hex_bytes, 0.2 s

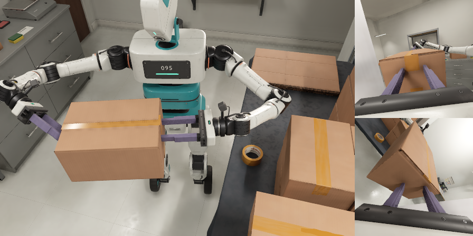R -438 745 665, 78 44 -45, 1 -72 -69, 63. L -84 742 671, -100 0 -2, -2 0 100, 64. Base. Camera 1248, -4 71 70, 100 6 0

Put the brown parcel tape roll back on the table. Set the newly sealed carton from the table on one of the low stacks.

8008008008008008008048008008008008008007FF82D800857
